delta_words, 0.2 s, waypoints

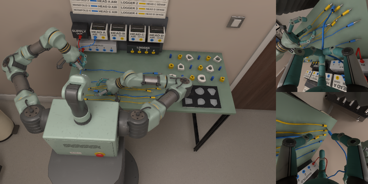R -174 1089 687, -76 64 6, -64 -77 5, 59, tips 0 -37 147, 33 19 146, -33 19 147. L -261 965 764, 42 91 -2, -90 42 11, 0, tips 0 10 133, 5 -3 133, -6 -3 131. Base. Camera 2035, 4 85 53, 100 -5 0

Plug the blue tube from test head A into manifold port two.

R left 1 open 1t500500500i500500500m500500500 L left 1 open 7t500484487i481512480m518510483 B500500500
